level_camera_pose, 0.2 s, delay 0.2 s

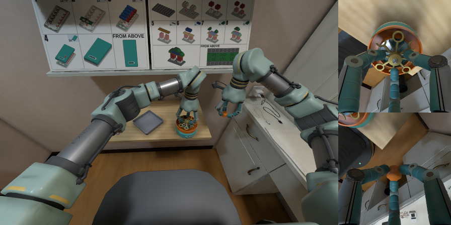R 272 385 393, 0 100 -1, 96 0 26, 23, tips 0 -20 145, 16 9 145, -18 9 145. L 96 452 411, 0 100 1, 30 0 95, 38, tips 0 27 147, 23 -14 146, -23 -13 147. Base. Head -3 44. Camera 545, 0 70 72, 100 0 0
R568596348500600499596500526023t500500500i500500500m500500500 L524613353500600501530500595038t500500500i500500500m500500500 B500500500 E500500

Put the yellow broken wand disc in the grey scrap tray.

R568596348500600499596500526008t500512494i483491490m518491490
